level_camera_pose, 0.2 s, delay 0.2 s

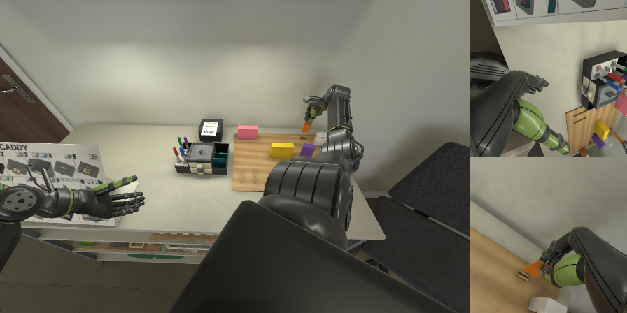R 373 499 704, 0 100 0, 2 0 100, 0, tips 15 40 124, 25 53 125, 6 54 125, -10 41 57, -22 42 51. L -301 438 274, 83 20 52, 28 -96 -8, 96, tips 15 12 123, 21 -106 124, 4 -106 125, -13 -107 122, -28 -104 102. Base. Head -58 47. Camera 621, 0 73 68, 100 0 0
R593625426500600500502500600000t500500500i500500500m500500500r500500500l500500500 L425610318583520552528404492096t500500500i500500500m500500500r500500500l500500500 B500500500 E500500

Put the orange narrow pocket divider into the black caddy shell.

R589624425498600502497498600000t502521491i497489495m500491495 L425609318
